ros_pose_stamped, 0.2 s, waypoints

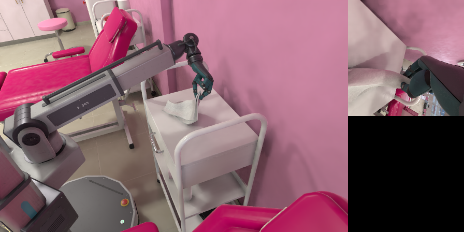R 460 -516 892, -71 10 -70, 1 -99 -15, 4, tips 14 39 121, 23 59 122, 7 59 123, -8 28 64, -17 31 56. Camera -300 -795 1453, 68 36 -63, 42 -90 -7
pose: {position: {x: 0.4600, y: -0.5162, z: 0.8920}, orientation: {x: -0.920, y: -0.033, z: 0.384, w: 0.066}}
gripper: {position: 0.0045}
thumb: {thumb_x: 0.0136, thumb_y: 0.0394, thumb_z: 0.1209}
index: {index_x: 0.0227, index_y: 0.0589, index_z: 0.1220}
middle: {middle_x: 0.0073, middle_y: 0.0589, middle_z: 0.1230}
ring: {ring_x: -0.0077, ring_y: 0.0284, ring_z: 0.0640}
little: {little_x: -0.0170, little_y: 0.0311, little_z: 0.0564}

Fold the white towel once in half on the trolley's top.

pose: {position: {x: 0.4542, y: -0.5713, z: 0.8422}, orientation: {x: -0.920, y: -0.029, z: 0.380, w: 0.095}}
gripper: {position: 0.0000}
thumb: {thumb_x: 0.0170, thumb_y: 0.0538, thumb_z: 0.1150}
index: {index_x: 0.0219, index_y: 0.0532, index_z: 0.1209}
middle: {middle_x: 0.0060, middle_y: 0.0495, middle_z: 0.1185}
ring: {ring_x: -0.0079, ring_y: 0.0285, ring_z: 0.0626}
little: {little_x: -0.0165, little_y: 0.0312, little_z: 0.0570}
